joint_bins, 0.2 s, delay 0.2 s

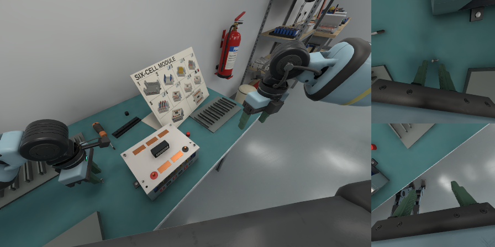R joints 124 60 -89 114 -83 96 -137, 450 -291 160, 0 0 -100, 21 -98 0, 80. L joints 108 63 -92 128 83 -86 -12, 389 268 44, -1 0 -100, -97 -22 1, 26. Torso joints 420. Base. Head -9 47. Camera 186 -12 477, 67 -10 -73, -15 -99 0

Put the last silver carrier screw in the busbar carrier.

128 128 128 128 128 128 128 185 129 128 127 128 128 129 51 60 128 128 128 128 128 128
